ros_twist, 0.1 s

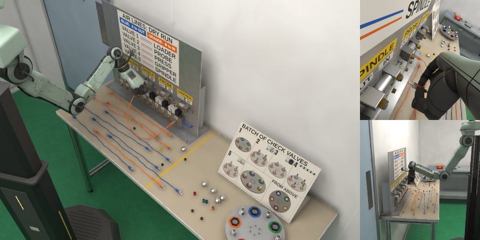R 578 -310 189, 17 -2 -98, -50 -86 -7, 0, tips 23 43 128, 25 69 131, 8 54 76, -13 52 68. Base. Camera -845 -903 1464, 69 18 -70, 25 -97 0

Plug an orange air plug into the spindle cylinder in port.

twist: {linear: {x: 0.000, y: 0.000, z: 0.000}, angular: {x: 0.00, y: 0.00, z: 0.00}}
gripper: {position: 0.000}
thumb: {thumb_x: 0.000, thumb_y: 0.000, thumb_z: 0.000}
index: {index_x: 0.000, index_y: 0.000, index_z: 0.000}
middle: {middle_x: 0.000, middle_y: 0.000, middle_z: 0.000}
ring: {ring_x: 0.000, ring_y: 0.000, ring_z: 0.000}
cmd_vel: {linear: {x: 0.000, y: 0.000}, angular: {z: 0.00}}
